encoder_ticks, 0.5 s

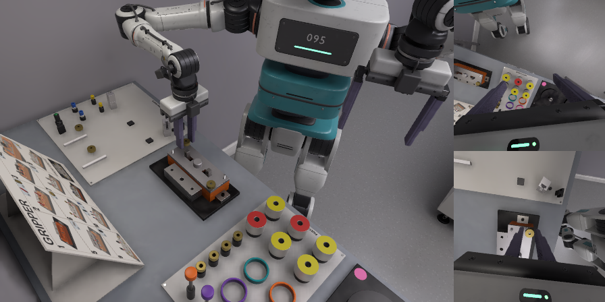R joints 66 70 -68 128 84 -94 -4, 346 -289 930, -1 0 -100, -87 49 1, 31. L joints 135 37 -107 99 -54 96 -121, 407 167 1174, 0 0 -100, 0 100 0, 128. Torso joints 385. Base. Camera 1012 -13 1613, -69 -15 -71, -29 95 8
2803,2850,1273,3507,3004,974,1998,31,3579,2468,835,3171,1434,3145,667,128,385,0,0,2048

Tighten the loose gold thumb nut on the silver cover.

2798,2845,1278,3510,2998,967,1291,31,3579,2468,835,3171,1434,3146,666,128,385,0,0,2048
